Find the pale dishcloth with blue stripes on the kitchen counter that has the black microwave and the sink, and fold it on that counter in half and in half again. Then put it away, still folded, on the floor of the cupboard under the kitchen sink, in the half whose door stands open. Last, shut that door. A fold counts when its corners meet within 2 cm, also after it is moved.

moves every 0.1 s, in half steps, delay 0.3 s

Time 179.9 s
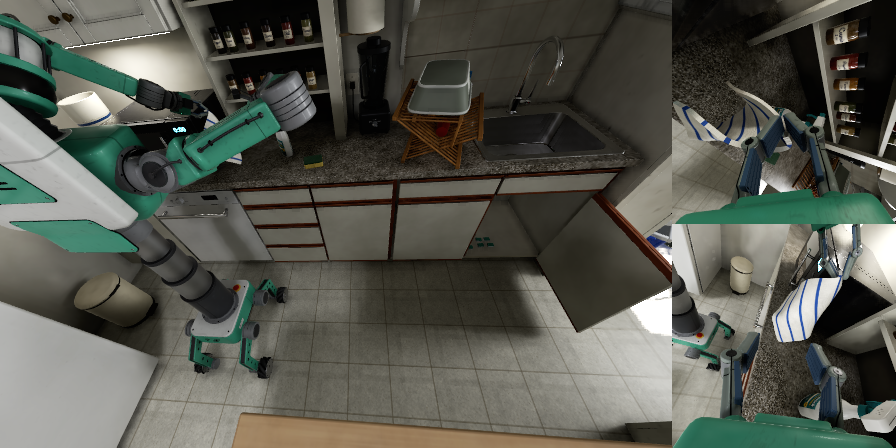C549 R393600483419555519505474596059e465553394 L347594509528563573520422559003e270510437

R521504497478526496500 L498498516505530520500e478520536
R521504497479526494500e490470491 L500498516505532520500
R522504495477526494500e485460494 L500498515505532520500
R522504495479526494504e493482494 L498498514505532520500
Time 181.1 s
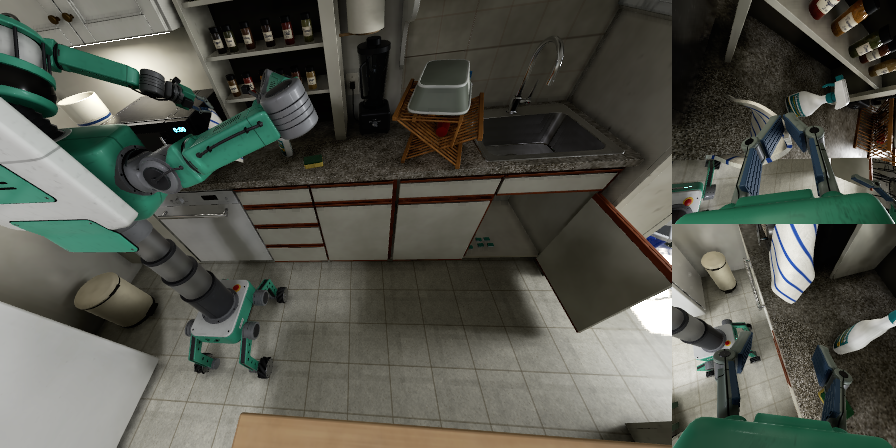C549 R407605483438573529554512584073e467555386 L349595519542570558575437522003e257519455

R522506495479526494500e496486507 L498498516507532520500
R522504495479526494505e494480509 L500500516505532520500
R522504495476526496500e495486511 L498500516506532518500
R520504495476526496500e497494512 L498498514508532519500
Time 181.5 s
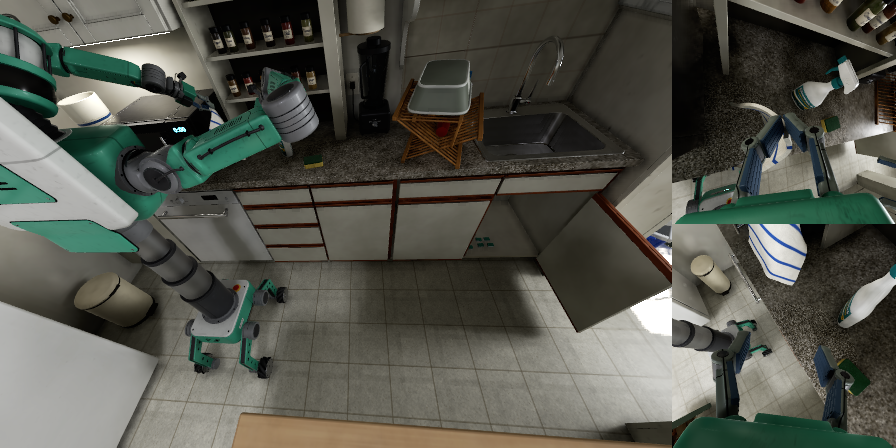C549 R412606482446579528569523569077e467556386 L348596523544574551586448501003e251525462

R522504495479526494500e497496512 L498498514507532520500
R522504495479526494504e498498514 L500498515507532520500
R522504495479526494500e498498516 L498498514507532520500
R522506495479526494503e498500516 L498498516507530520500
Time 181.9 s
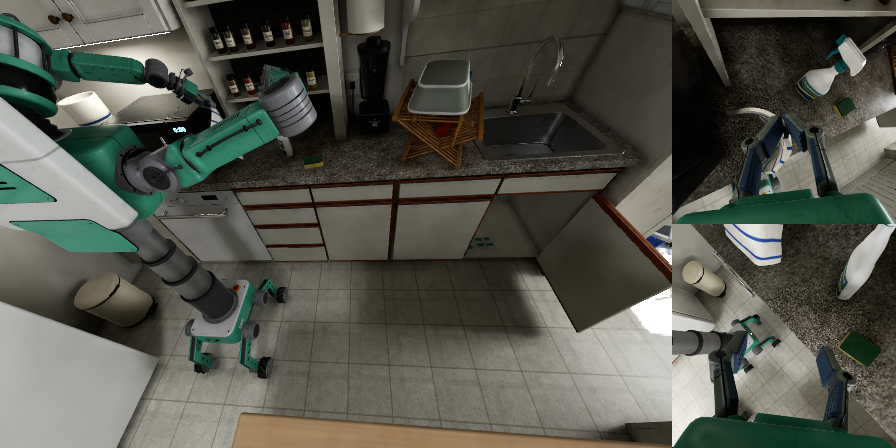C549 R417608482454585524582530549082e466553387 L349596527544578544590461479003e249533468

R520506495478526496500e497500518 L499500512504526516500
R520504495478526496500e499502518 L498498508503520511500
R518502494483522495500e499504518 L498496501502510507500
R512502495486516496500e500508515
